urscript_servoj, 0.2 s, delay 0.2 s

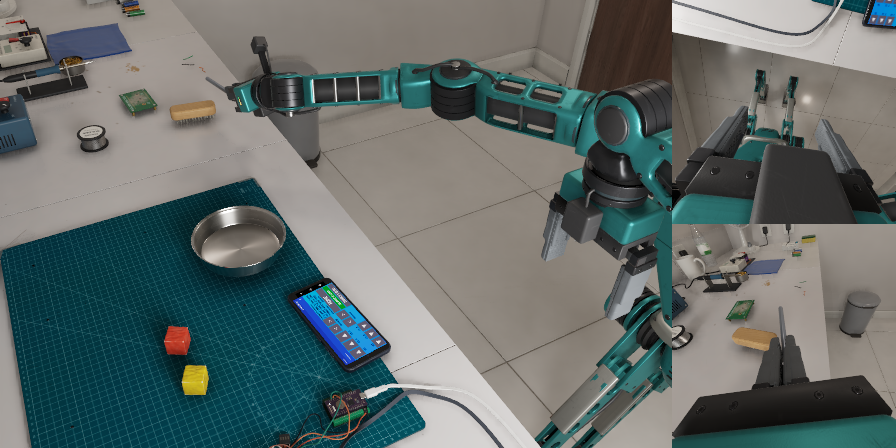R joints 89 63 -101 31 -145 46 74, 482 -850 71, 20 -90 -38, -97 -24 4, 8. L joints 114 8 -75 91 -65 107 -90, 345 -32 198, 0 0 -100, 0 -100 0, 94. Torso joints 5. Camera 837 321 726, -34 -69 -64, -89 45 -1
servoj([1.5561, 1.1058, -1.7653, 0.5464, -2.5315, 0.8015, 1.2978]) # right
rq_move(235) # right
servoj([1.9845, 0.1368, -1.3059, 1.5845, -1.1366, 1.8603, -1.5741]) # left
rq_move(0) # left
set_torso([0.005])

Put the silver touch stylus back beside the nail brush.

servoj([1.5261, 1.1260, -1.7647, 0.5439, -2.5566, 0.8211, 1.3942]) # right
rq_move(255) # right
